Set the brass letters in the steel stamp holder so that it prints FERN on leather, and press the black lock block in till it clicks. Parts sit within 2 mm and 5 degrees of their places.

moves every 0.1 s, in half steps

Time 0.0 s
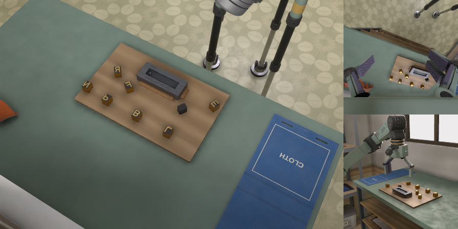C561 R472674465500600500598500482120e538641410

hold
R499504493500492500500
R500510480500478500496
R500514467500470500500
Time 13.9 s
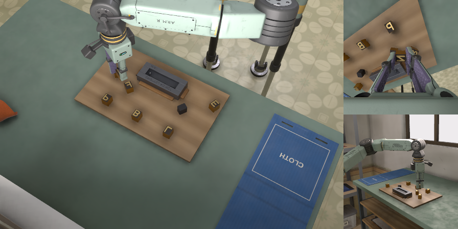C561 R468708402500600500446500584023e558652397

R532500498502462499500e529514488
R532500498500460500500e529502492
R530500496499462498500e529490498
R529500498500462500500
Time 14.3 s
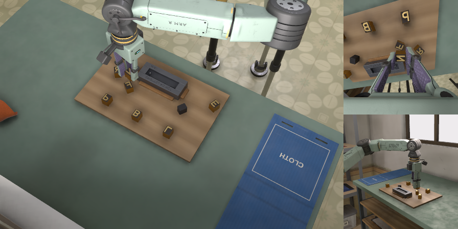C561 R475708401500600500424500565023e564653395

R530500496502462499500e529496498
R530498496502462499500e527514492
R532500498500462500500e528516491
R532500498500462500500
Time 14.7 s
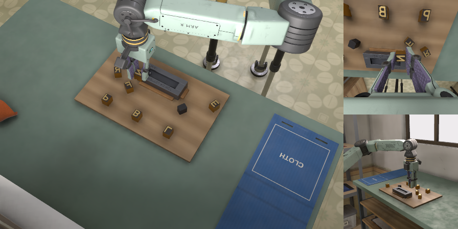C561 R481709401500600500409500542023e570654394

R532500498500462500500
R532500498502462499500
R530502496502462499500
R529500498500462500500e526506497
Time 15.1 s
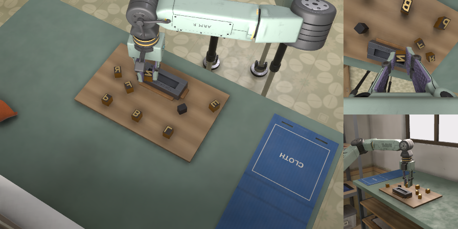C561 R488709400500600500401500515023e577652394

R529498498499462498500e527520492
R529498498499462498500e528512496
R528498496500462500500
R528496496500462500500
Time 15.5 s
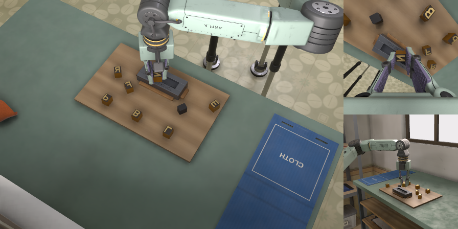C561 R494708400500600500401500487023e583654393

R527498499502462499500
R527500499502460499500
R526500500500462500500e525516496
R526498500500462500500e523522494
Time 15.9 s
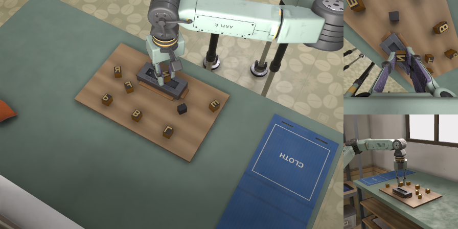C561 R499708400500600500408500460023e589653394

R524500499500462500500e523510500
R522500498500462500500
R520500500500462500500
R519502498502460499500
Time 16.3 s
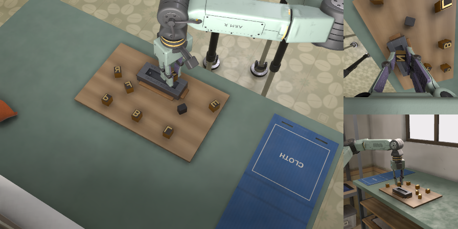C561 R504708399500600500423500436023e594653395

R513506500502462499500
R508512501500462500500
R503514500500462500500
R500512500500466500500
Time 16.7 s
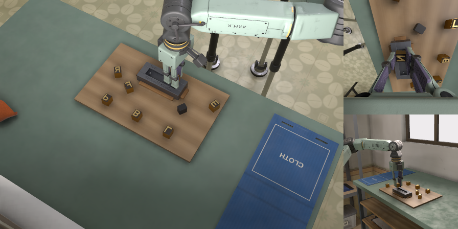C561 R505711399500600501444501417023e596651396

R498508501500478500500
hold
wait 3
R499500498
R498504497
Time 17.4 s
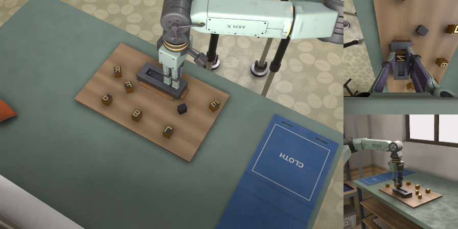C561 R505712399500600500449500414023e595650397

R496506498
R497506500
R500506500
hold
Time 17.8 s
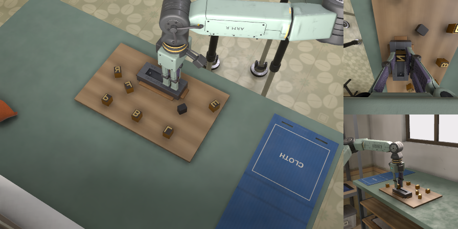C561 R504713399500600500449500414023e595650396

hold
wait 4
R498500501
R498502501
R498504501
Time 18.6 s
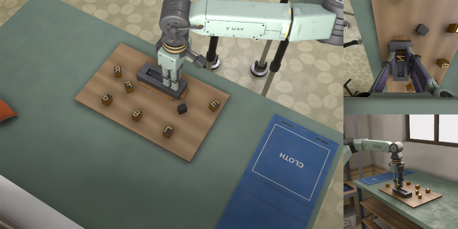C561 R504713399500600500449500414023e595651396

R500506500
R500506500
R500504500
R500504500
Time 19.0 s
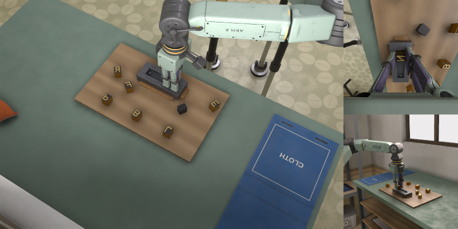C561 R504715399500600500449500414023e595651396

R500504500
R500504500e499508496
R501504502
R501504502
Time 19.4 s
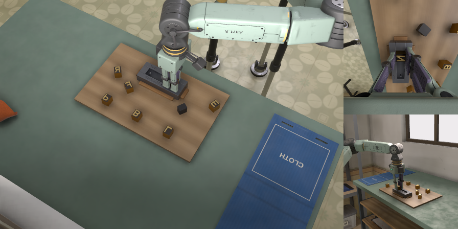C561 R504716399500600500449500414023e595652395

R500504500
R500504500
hold
R500500500
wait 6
R500500497
R500502497
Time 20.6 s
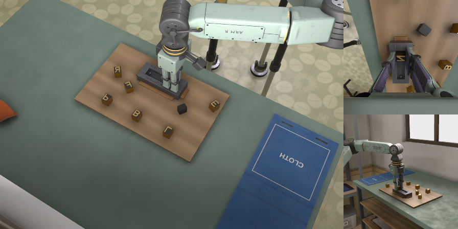C561 R504716399500600500449500414023e595652395

hold
hold
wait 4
R500504500500500500515
R500504500500500500512
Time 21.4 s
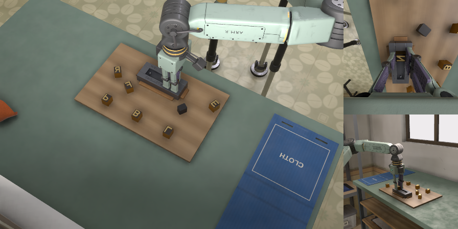C561 R504716399500600500449500414024e595652395

hold
hold
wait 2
R500502500
R500498500
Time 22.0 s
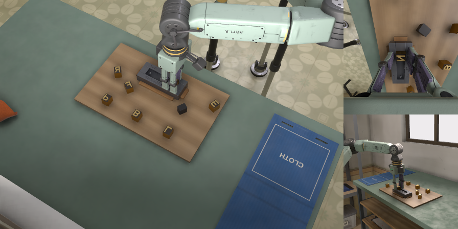C561 R504716399500600500449500414035e595652395

R500492500
R500484500
R501478502
R501474502
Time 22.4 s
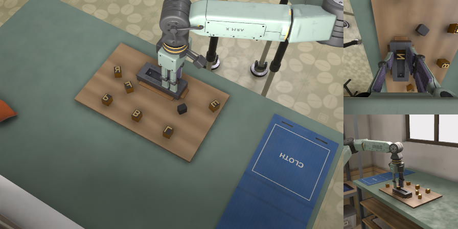C561 R505713399500600500449500414035e595651396

R501480502
R500490500
hold
hold
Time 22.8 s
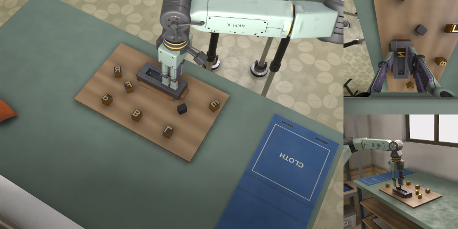C561 R505710399500600500449500414035e595650396

hold
R494498502500514500500
R487498503500530500500
R484498502500538500500
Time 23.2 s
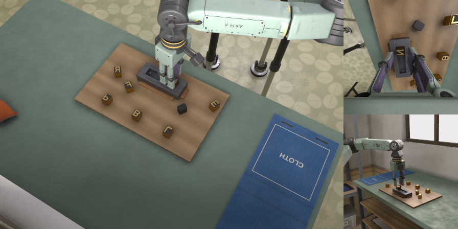C561 R503710400500600500438500422035e594650396

R482498504500538500500
R482496506500538500500
R479496506500538500500
R478498507500538500500
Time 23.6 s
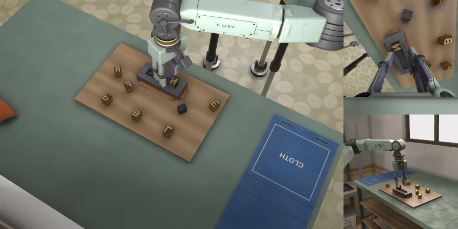C561 R499709401500600500419500442035e590652394

R476498509500536500500
R475498507498536501500
R475500507498538501500e474516493
R475502507500538500500e471518492
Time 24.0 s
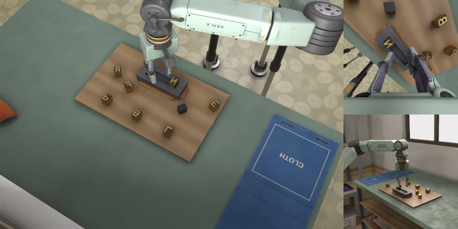C561 R494709402500600500406500466035e584655393

R472502509500538500500
R473500508500538500500
R473500508500538500500
R473500508500538500500
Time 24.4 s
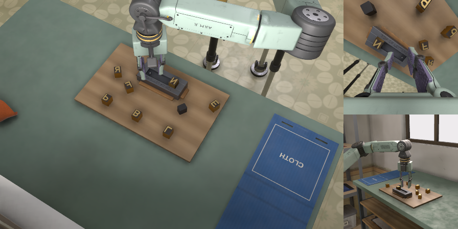C561 R488709404500600500400500493035e578657392

R471502508500536500500
R472502509500538500500
R470502511500538500500
R470500511498536501500
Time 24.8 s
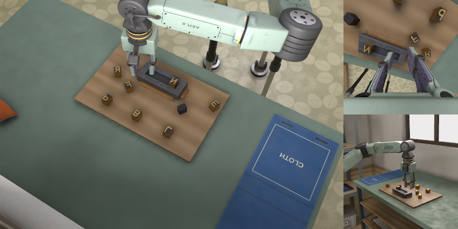C561 R482710406501600500402501520035e571659392

R470500511498536501500
R472498509500538500500
R471498508501538502500
R469500509501538502500
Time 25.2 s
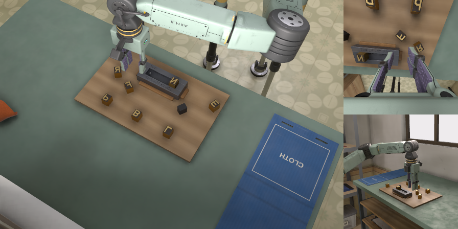C561 R476709408500600500411500546035e565660392

R471502508500538500500
R471502508500538500500
R472500507500538500500
R473498508498536501500
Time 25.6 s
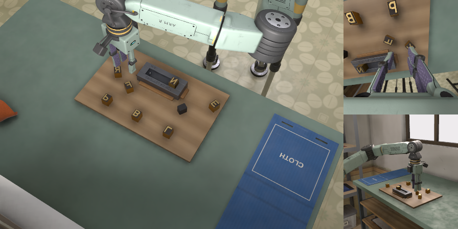C561 R470709410500600500427500568035e558662393

R475498510498538501500
R476498509500538500500
R478500507500538500503e475514504
R479506506500536500500
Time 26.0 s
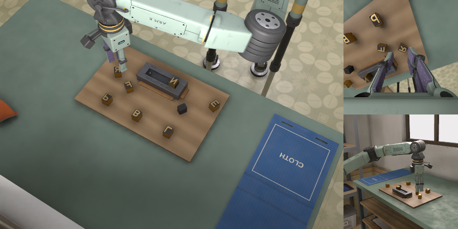C561 R465709411500600500448500586037e553663394

R484512505500538500500
R491518502500538500500
R497518500500538503500
R500518500501538502500
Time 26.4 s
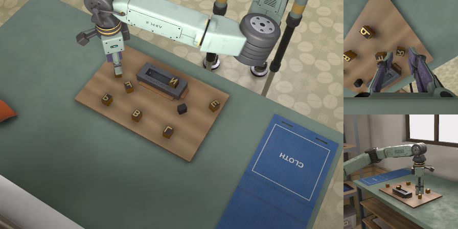C561 R463713412500600500473500596038e551666394

R500514500500536500500
R500510500500522500500
R500502500
hold
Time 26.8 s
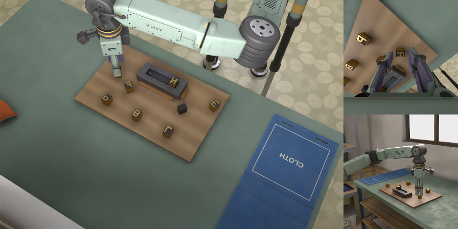C561 R463714412500600500487500599038e551668394

hold
hold
R500502500500500500497
R500506500500502500500
R500510500
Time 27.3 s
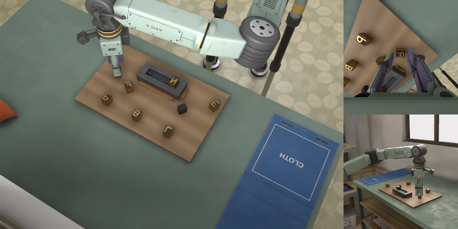C561 R463715412500600500487500599035e551668394

R500512500
R500512500
R500514500
R500514500
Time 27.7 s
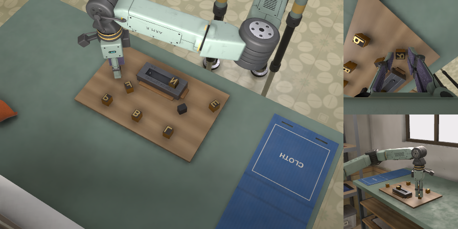C561 R463718412500600500487500599035e551670394

R500512500
R500510500
R500510500
R500510500
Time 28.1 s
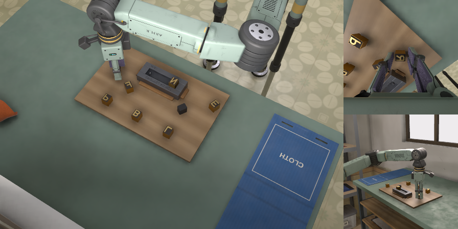C561 R463720412500600500487500599035e551671393

R500508500
hold
hold
hold
R500500500500500500483
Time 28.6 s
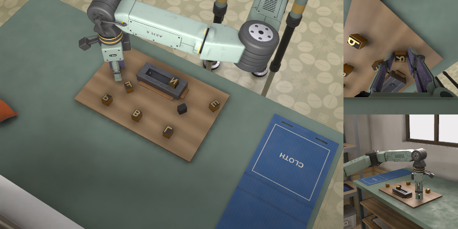C561 R463721412500600500487500599035e551671393

hold
hold
hold
hold
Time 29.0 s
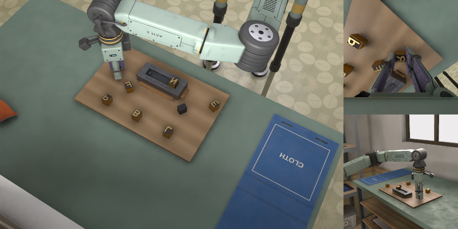C561 R463721412500600500487500599023e551671393

hold
hold
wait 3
R500494500
R500486500
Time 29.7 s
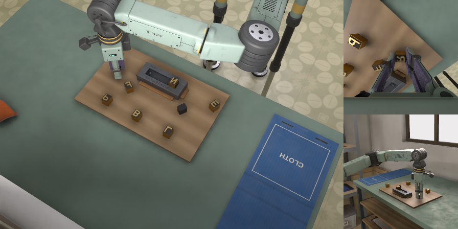C561 R463720412500600500487500599023e551671393

R500480500
R500476500
R500474500
R500472500500498500500
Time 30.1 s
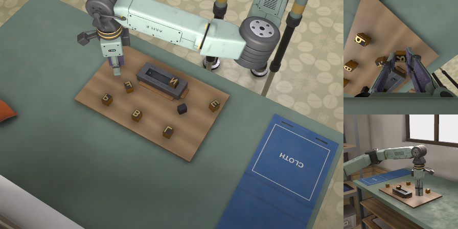C561 R463715412500600500487500599023e551669394

R500476500500484500500
R500482500500470500500
R500484500499464498500
R500482500500464500500
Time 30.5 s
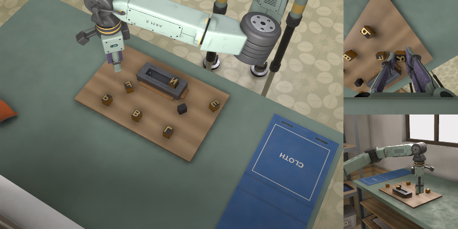C561 R463711412500600500467500595023e551666395

R503480500500462500500
R508480497500462500500
R513484494500462500500
R518488494500462500500e519496495
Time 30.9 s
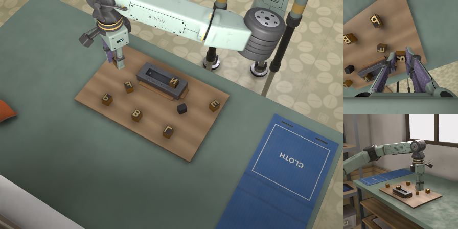C561 R465708411500600500442500582023e552662395

R523494494500462500500
R526498495500462500500
R527500492502462499500
R527500492502462499500
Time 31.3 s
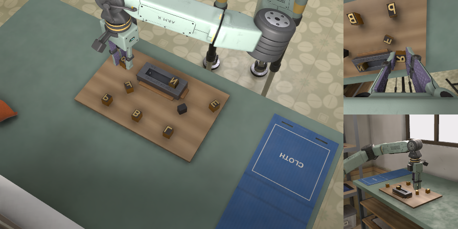C561 R470707410500600500422500563023e558662394

R528502491500462500500
R529502492500464500500
R529500492500464500500
R528500493500462497500
